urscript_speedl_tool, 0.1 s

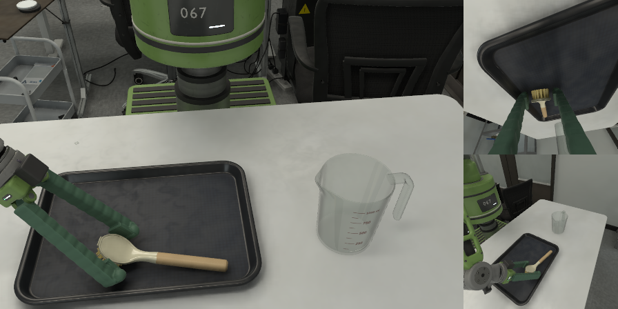R -193 625 466, 62 79 -5, 9 0 100, 70. Camera 1408, 0 66 75, 100 0 0

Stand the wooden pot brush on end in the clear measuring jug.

speedl(in_tool([0.000, 0.000, 0.000, 0.00, 0.00, 0.00]), a=5)
rq_move(170)
